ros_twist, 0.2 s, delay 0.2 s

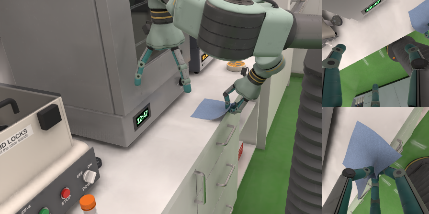R 437 -19 16, 53 0 -85, -85 0 -53, 1, tips 0 -11 143, 7 3 141, -7 3 141. L 513 301 262, 0 0 -100, 0 -100 0, 142, tips 0 82 147, 71 -41 147, -71 -41 147. Camera 151 970 582, 45 -76 -47, -88 -47 -9

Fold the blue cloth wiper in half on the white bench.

right_twist: {linear: {x: 0.034, y: 0.003, z: 0.043}, angular: {x: -0.01, y: 0.44, z: 0.00}}
right_gripper: {position: 0.007}
right_thumb: {thumb_x: 0.000, thumb_y: 0.000, thumb_z: 0.000}
right_index: {index_x: 0.000, index_y: 0.000, index_z: 0.000}
right_middle: {middle_x: 0.000, middle_y: 0.000, middle_z: 0.000}
left_twist: {linear: {x: 0.000, y: 0.000, z: 0.000}, angular: {x: 0.00, y: 0.00, z: 0.00}}
left_gripper: {position: 0.142}
left_thumb: {thumb_x: 0.000, thumb_y: 0.000, thumb_z: 0.000}
left_index: {index_x: 0.000, index_y: 0.000, index_z: 0.000}
left_middle: {middle_x: 0.000, middle_y: 0.000, middle_z: 0.000}
